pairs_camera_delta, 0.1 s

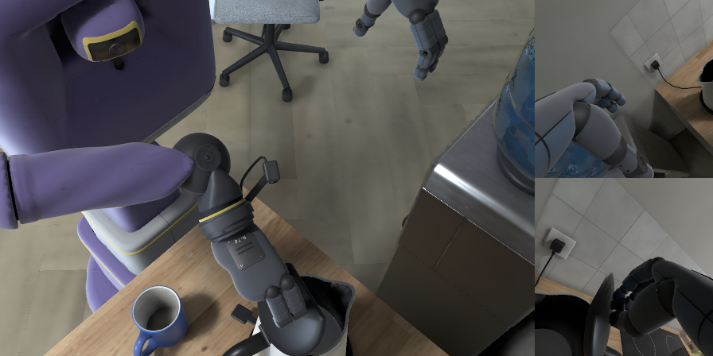R 18 157 628, 23 76 61, 42 49 -77, 11, tips 17 25 105, 26 52 106, 7 52 106. L 160 -169 655, 1 56 83, -72 -57 39, 83, tips 17 11 104, 26 -92 107, 7 -92 107. Camera 901, -1 -56 -83

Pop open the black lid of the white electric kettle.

R: position x=-16 y=+2 z=-9 rotation rx=+3.5 ry=+6.6 rz=-2.1 grip=-11 thumb thumb_x=+0 thumb_y=+15 thumb_z=-5 index index_x=+0 index_y=-11 index_z=-5 middle middle_x=+0 middle_y=-6 middle_z=-2 | L: position x=+0 y=+0 z=+0 rotation rx=+0.0 ry=+0.1 rz=-0.1
